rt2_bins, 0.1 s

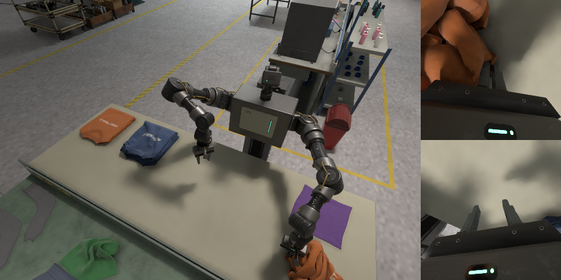R 437 -202 1010, 0 0 -100, 76 -65 -1, 50. L 641 384 836, 1 0 -100, -4 -100 0, 7. Base. Camera 1149 183 2016, -63 -30 -72, -45 89 2

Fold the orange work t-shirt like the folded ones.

0 128 128 128 128 128 128 139 128 128 128 128 129 128 236 128 128 128
